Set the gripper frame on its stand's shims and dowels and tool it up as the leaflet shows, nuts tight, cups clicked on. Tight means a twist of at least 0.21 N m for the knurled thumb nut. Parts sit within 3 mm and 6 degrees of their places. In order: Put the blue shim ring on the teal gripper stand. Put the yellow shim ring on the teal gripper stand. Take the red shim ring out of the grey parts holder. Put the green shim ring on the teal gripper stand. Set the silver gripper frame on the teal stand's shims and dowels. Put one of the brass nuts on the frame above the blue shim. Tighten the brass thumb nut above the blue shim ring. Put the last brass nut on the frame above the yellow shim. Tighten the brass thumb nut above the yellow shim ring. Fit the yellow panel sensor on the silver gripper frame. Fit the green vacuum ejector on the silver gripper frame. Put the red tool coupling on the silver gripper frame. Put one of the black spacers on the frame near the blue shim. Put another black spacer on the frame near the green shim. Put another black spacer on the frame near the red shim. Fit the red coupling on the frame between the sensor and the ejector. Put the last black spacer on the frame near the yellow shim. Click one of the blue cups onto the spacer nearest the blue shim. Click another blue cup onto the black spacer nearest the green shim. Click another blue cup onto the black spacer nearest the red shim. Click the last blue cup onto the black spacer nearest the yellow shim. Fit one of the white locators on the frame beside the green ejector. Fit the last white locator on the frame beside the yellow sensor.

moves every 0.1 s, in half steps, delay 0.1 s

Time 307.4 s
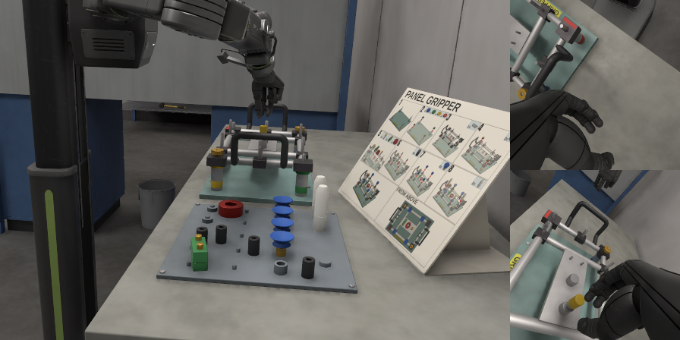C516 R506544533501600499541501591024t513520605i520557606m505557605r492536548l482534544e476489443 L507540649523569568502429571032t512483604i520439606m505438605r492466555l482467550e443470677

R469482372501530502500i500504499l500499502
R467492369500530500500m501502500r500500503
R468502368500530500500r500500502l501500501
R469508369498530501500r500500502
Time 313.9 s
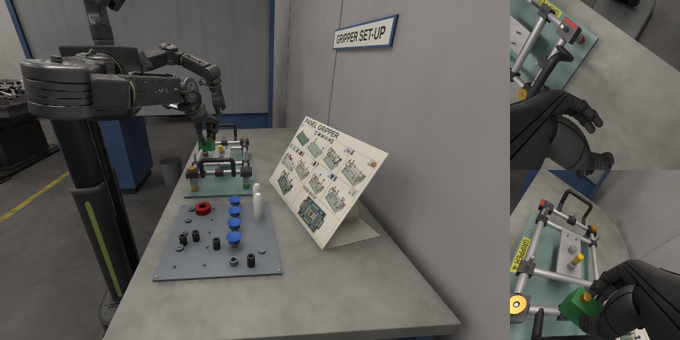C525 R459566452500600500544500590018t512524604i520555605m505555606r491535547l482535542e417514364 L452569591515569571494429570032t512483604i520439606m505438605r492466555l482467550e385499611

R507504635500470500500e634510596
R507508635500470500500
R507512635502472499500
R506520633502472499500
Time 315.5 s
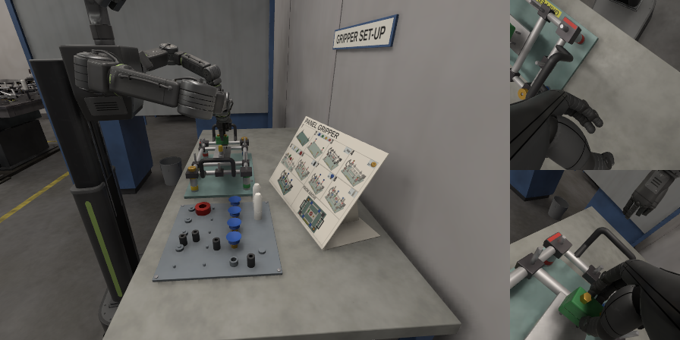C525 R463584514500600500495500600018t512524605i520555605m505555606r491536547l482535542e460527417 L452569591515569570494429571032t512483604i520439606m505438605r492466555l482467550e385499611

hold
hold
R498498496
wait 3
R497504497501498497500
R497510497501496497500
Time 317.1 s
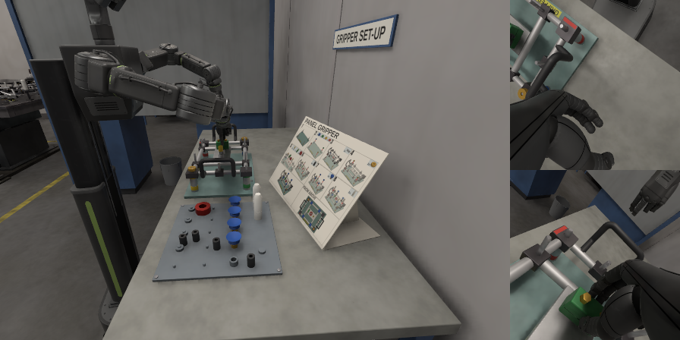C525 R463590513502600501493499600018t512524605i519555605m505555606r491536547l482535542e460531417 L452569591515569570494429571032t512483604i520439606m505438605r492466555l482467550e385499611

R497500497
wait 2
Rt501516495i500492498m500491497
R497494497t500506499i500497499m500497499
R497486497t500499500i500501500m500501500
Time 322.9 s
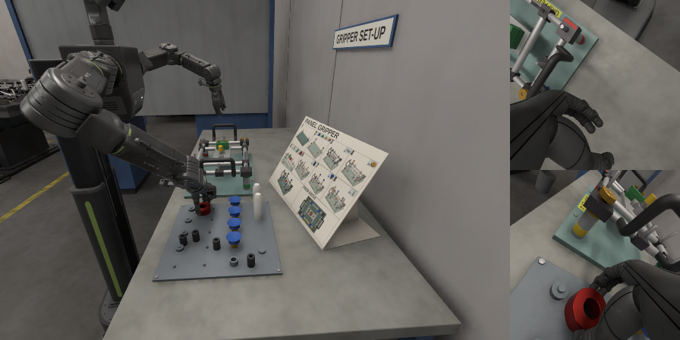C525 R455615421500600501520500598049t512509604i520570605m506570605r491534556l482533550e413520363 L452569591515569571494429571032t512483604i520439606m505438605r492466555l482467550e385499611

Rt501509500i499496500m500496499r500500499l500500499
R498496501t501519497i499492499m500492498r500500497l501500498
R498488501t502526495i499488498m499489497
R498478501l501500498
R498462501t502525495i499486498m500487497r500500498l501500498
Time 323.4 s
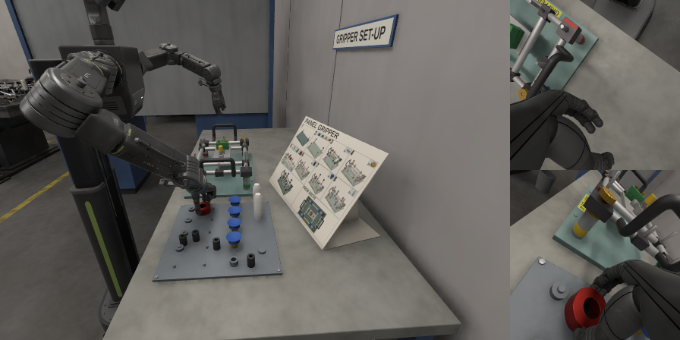C525 R455614421500600500520500598044t512512604i520569605m505569605r492534553l482533548e412519362 L452569591515569571494429571032t512483604i520439606m505438605r492466555l482467550e385499611

R498450501r500500498
R498444501r500500498l500500498
R498442501r500500498l500500498
R498442501
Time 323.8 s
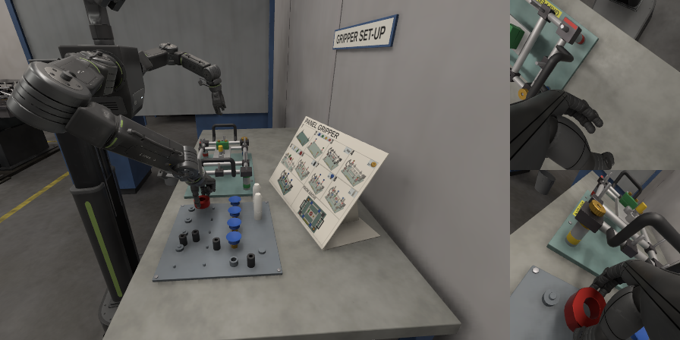C525 R455607421500600500520500598044t512511605i520568605m505568605r492533551l483533546e409517361 L452569591515569571494429571032t512483604i520439606m505438605r492466555l482467550e385499611

R498440501500502500500r500500498l500500498
R498430501500506500500
R502418504500512500500e457488491 Le502498499
R506398508500518500500r500501499l500501499
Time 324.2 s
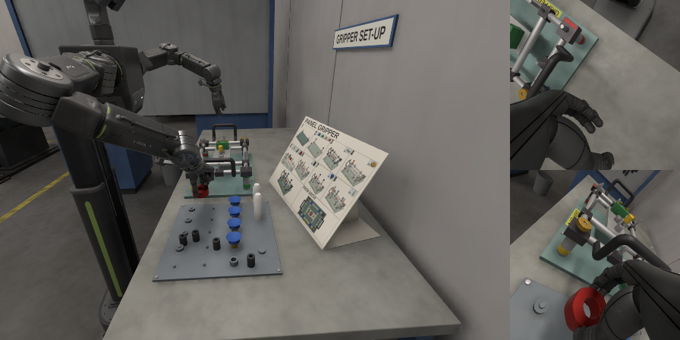C525 R455596421500600500522500598044t512511605i520568605m506568605r492533549l482533544e403513360 L452569591515569571494429571032t512483604i520439606m505438605r492466555l482467550e385499611

R510384517500522500500
R518374527500524500500
R527374541500526500500
R538384560501526502500r500501499l500501499
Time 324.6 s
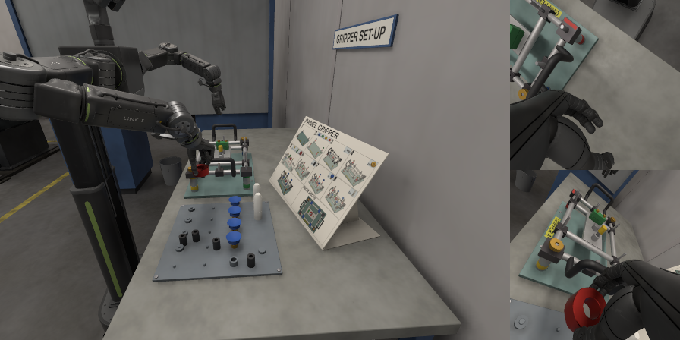C525 R457577424501600500533500594044t512511605i520568605m506568605r492534548l482534543e396511358 L452569591515569571494429571032t512483604i520439606m505438605r492466555l482467550e385499611

R543398577501526502500
R547418597502526499500
R547440611502526499500
R542466624502526499500r499501499e635506547
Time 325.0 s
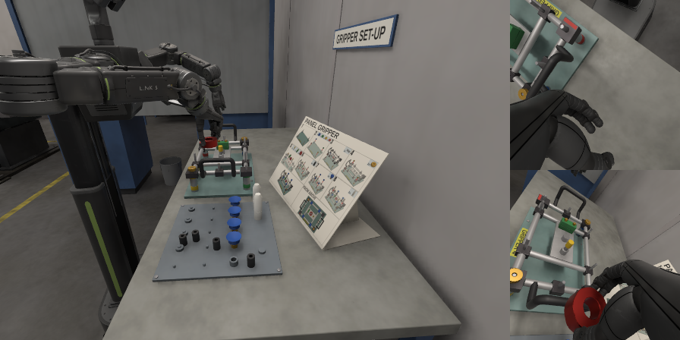C525 R465559436500600499548501588044t512511605i520568605m506568605r492535547l482535543e405512360 L452569591515569571494429571032t512483604i520439606m505438605r492466555l482467550e386499611

R534488631502526499500e638504564
R523512636501526497500e634508576
R512530635501526497500e629512589
R499546632502526499500e618524599
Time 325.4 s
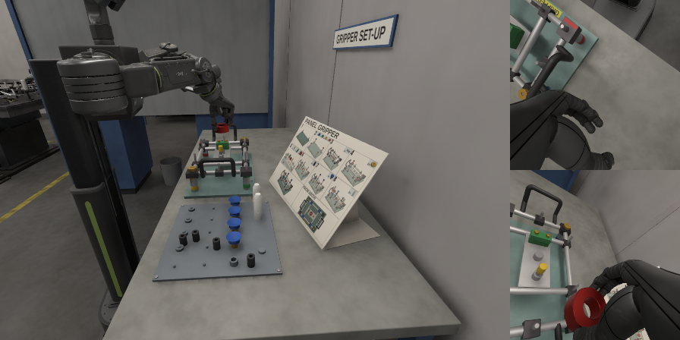C525 R472556458500600499561501579044t512511605i520568605m506568605r491536547l482535542e429513370 L452569591515569571494429571032t512483604i520439606m505438605r492466555l482467550e385499611

R491558627502526499500
R479566621502526499500
R471574613502526499500
R465578599502524499500
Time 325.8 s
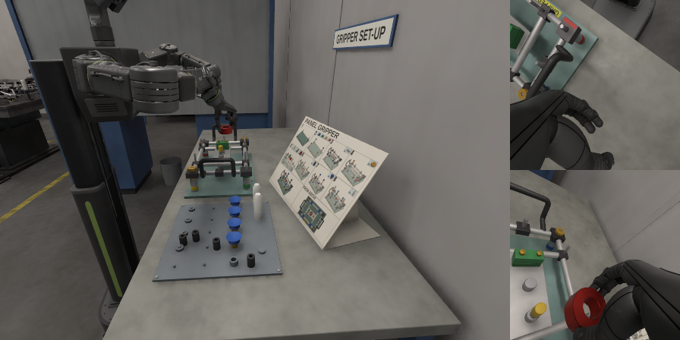C525 R471565480500600500573501569044t512511605i520568605m506568605r491536547l482535542e448518388 L452569591515569571494429571032t512483604i520439606m505438605r492466555l482467550e385499611

R463576584502522499500e547540606
R464568562499518498500e536518591
R470556542499514498500e526502569
R481542522e516498546
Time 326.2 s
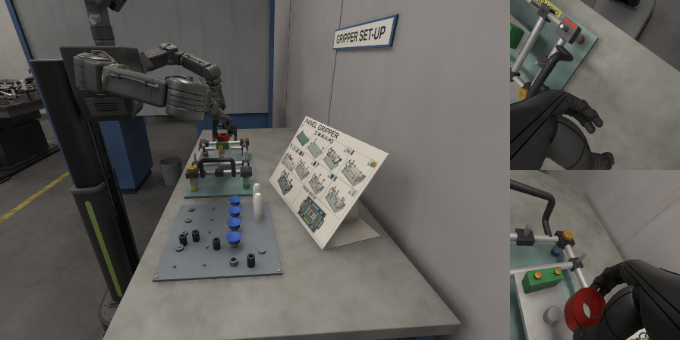C525 R466577496500600500581500558044t512511605i520568605m506568605r491536547l482535542e458525407 L452569591515569571494429571032t512483604i520439606m505438605r492466555l482467550e385499611

R491528509500506500500e510494526
R496516500
hold
hold
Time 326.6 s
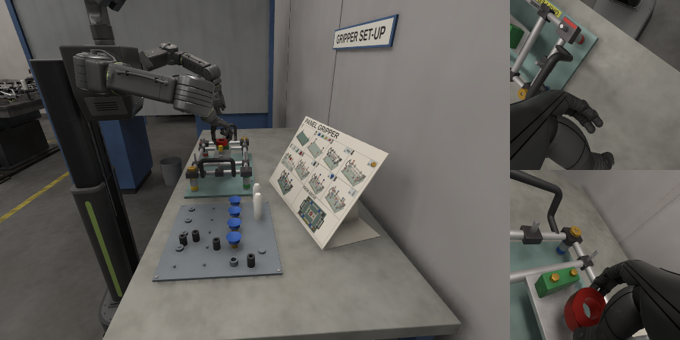C525 R464584499500600500584500554044t512511605i520568605m506568605r491536547l482535542e460525413 L452569591515569570494429571032t512483604i520439606m505438605r492466555l482467550e385499611

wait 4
R498498496
hold
hold
hold
R497504497
R497512497502500499500
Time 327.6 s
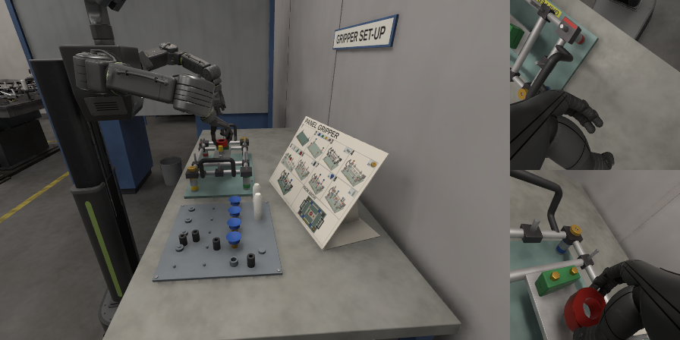C525 R464584499500600500584500554044t512511605i520568605m506568605r491536547l482535542e460525413 L452569591515569570494429571032t512483604i520439606m505438605r492466555l482467550e385499611

R497518497
R499518498
R497518499
R497518499
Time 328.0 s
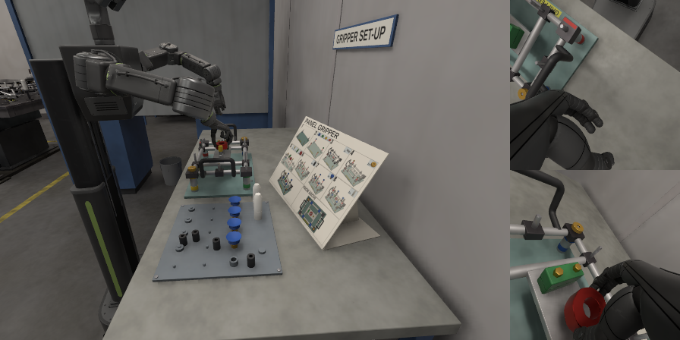C525 R464587499500600500584500554044t512511605i520568605m506568605r491536547l482535542e459526413 L452569591515569570494429571032t512483604i520439606m505438605r492466555l482467550e385499611

R497520499501500497500
R498522496
R498522496
R499520498
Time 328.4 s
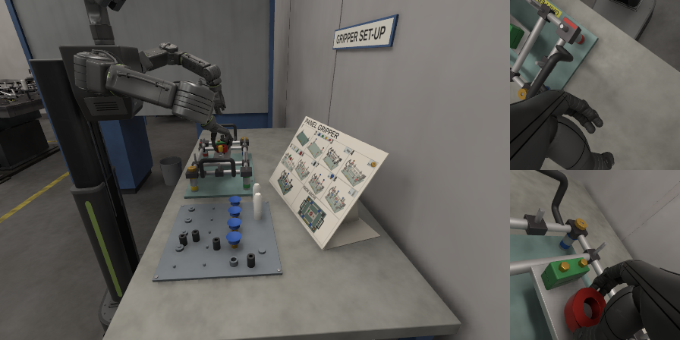C525 R464591499501600500584499554044t512511605i520568605m506568605r491536547l482535542e459529413 L452569591515569570494429571032t512483604i520439606m505438605r492466555l482467550e385499611

hold
R497506499
hold
hold
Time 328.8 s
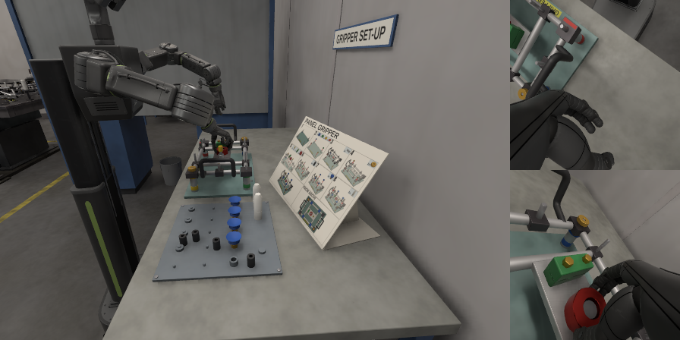C525 R464593499501600501584499554044t512511605i520568605m506568605r491536547l482535542e459531413 L452569591515569570494429571032t512483604i520439606m505438605r492466555l482467550e385499611

hold
R499498498t501513498i499493499m500494499
R499496498t501500500i500499500m500499500
R499486498t500499500i500501500m500501500
R498474496t501510499i499496500m500497500r501498509l501498507
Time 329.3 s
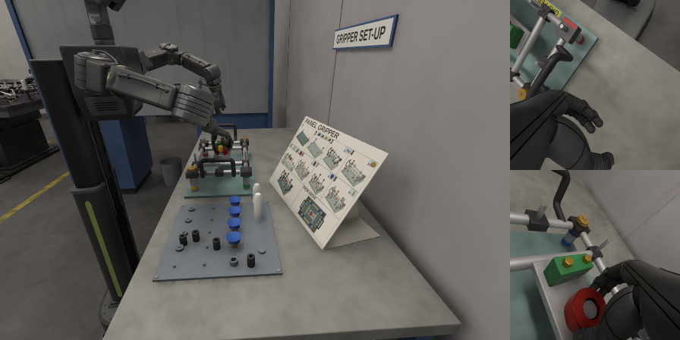C525 R464593499501600500584499554046t512509605i520568605m506568605r491536547l482535542e459531413 L452569591515569570494429571032t512483604i520439606m505438605r492466555l482467550e385499611

R499454492t502529494i499488499m499489498r501498507l501498506e506466493
R502436479500502500500t504542485i498479496m499481494r500499503l501499503
R508424455500504500500t505545482i498475495m499478493r500500498l500501498
R516422427498506501500i497475494l500500498
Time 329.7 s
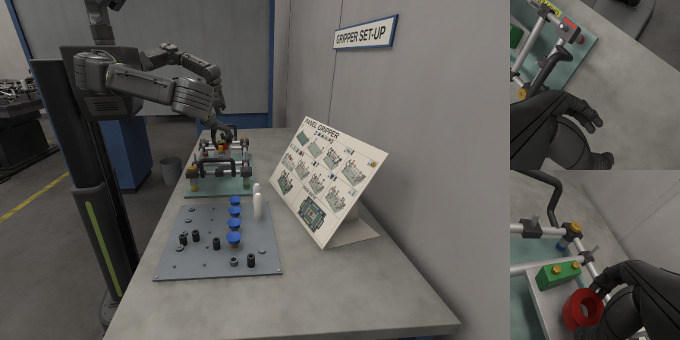C525 R464585497501600501584499554043t512513604i521569605m505568605r492534553l482533547e459526412 L452569591515569570494429571032t512483604i520439606m505438605r492466555l482467550e385499611

R523432398498506501500i497474494m500478493r500500498l500500498
R527446379500506500500r500500498l500501498e438452379
R528464365500506500500t503541483i497472494m501482494r500500498l500501498
R530476360500506500500t504539485i497473494m501483494r500501498
